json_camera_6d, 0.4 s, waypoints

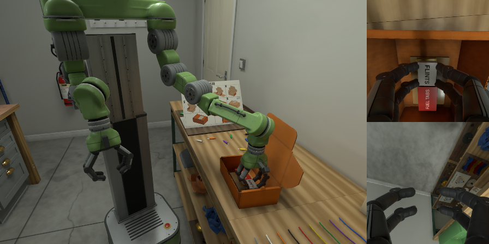R -218 165 620, 15 97 20, 84 -24 48, 39, tips 19 -28 131, 18 28 131, -18 28 131, -18 -28 130. L 266 241 799, 2 91 42, -99 7 -11, 28, tips 18 21 145, 18 -23 145, -18 -23 145, -18 21 145. Base. Camera 1464, -2 -91 -42
{"right": {"position": [-0.218, 0.165, 0.620], "rotation": [-0.513, -0.096, 0.853, 0.844, -0.236, 0.481], "gripper": 0.039, "thumb": [0.019, -0.028, 0.131], "index": [0.018, 0.028, 0.131], "middle": [-0.018, 0.028, 0.131], "ring": [-0.018, -0.028, 0.130]}, "left": {"position": [0.266, 0.241, 0.799], "rotation": [0.133, 0.411, -0.902, -0.991, 0.074, -0.112], "gripper": 0.028, "thumb": [0.018, 0.021, 0.145], "index": [0.018, -0.023, 0.145], "middle": [-0.018, -0.023, 0.145], "ring": [-0.018, 0.021, 0.145]}, "base": [0.000, 0.000, 0.000]}

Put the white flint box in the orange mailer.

{"right": {"position": [-0.218, 0.165, 0.620], "rotation": [-0.513, -0.094, 0.853, 0.844, -0.236, 0.481], "gripper": 0.040, "thumb": [0.019, -0.028, 0.131], "index": [0.018, 0.028, 0.131], "middle": [-0.018, 0.028, 0.131], "ring": [-0.018, -0.028, 0.130]}, "left": {"position": [0.266, 0.241, 0.800], "rotation": [0.133, 0.411, -0.902, -0.991, 0.074, -0.112], "gripper": 0.034, "thumb": [0.018, 0.024, 0.146], "index": [0.018, -0.026, 0.146], "middle": [-0.018, -0.026, 0.146], "ring": [-0.018, 0.024, 0.146]}, "base": [0.000, 0.000, 0.000]}
